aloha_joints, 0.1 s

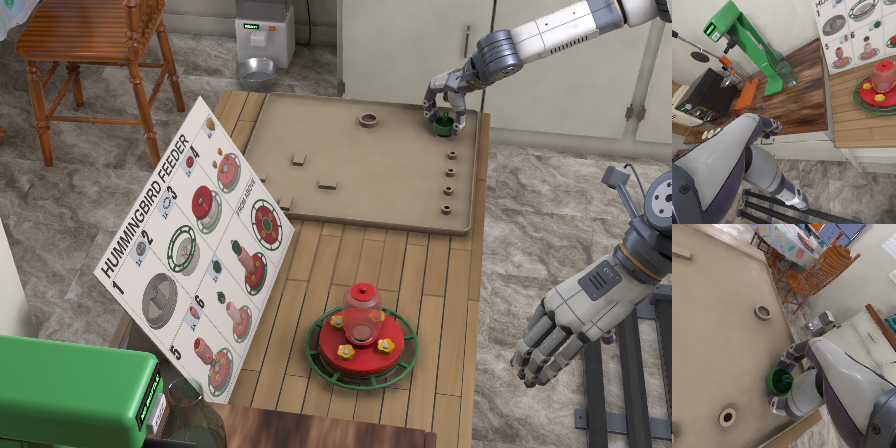R joints 99 122 -123 101 40 -49 75, 227 -723 33, 0 0 -100, 34 -94 0, 44, tips 15 16 125, 24 75 125, 6 75 125, -10 40 66, -22 39 60. L joints 105 31 -91 127 -113 91 -84, 457 47 272, 0 0 -100, -100 0 0, 96, tips 15 12 123, 21 -106 124, 4 -106 125, -13 -107 122, -28 -104 102. Torso joints 739. Base. Camera 958 630 1099, -26 -70 -66, -94 35 0
[1.830, 0.539, -1.596, 2.209, -1.970, 1.590, -1.471, 1.00, 0.015, 0.012, 0.123, 0.021, -0.106, 0.124, 0.004, -0.106, 0.125, -0.013, -0.107, 0.122, -0.028, -0.104, 0.102, 1.721, 2.127, -2.151, 1.757, 0.705, -0.847, 1.307, 0.45, 0.015, 0.016, 0.125, 0.024, 0.075, 0.125, 0.006, 0.075, 0.125, -0.010, 0.040, 0.066, -0.022, 0.039, 0.060, 0.739, 0.000, 0.000, 0.000]

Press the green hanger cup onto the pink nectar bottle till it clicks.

[1.830, 0.539, -1.596, 2.209, -1.970, 1.589, -1.471, 1.00, 0.015, 0.012, 0.123, 0.021, -0.106, 0.124, 0.004, -0.106, 0.125, -0.013, -0.107, 0.122, -0.028, -0.104, 0.102, 1.721, 2.127, -2.152, 1.757, 0.705, -0.847, 1.307, 0.26, 0.015, 0.019, 0.124, 0.024, 0.069, 0.125, 0.006, 0.069, 0.125, -0.010, 0.040, 0.065, -0.022, 0.039, 0.060, 0.740, 0.000, 0.000, 0.000]
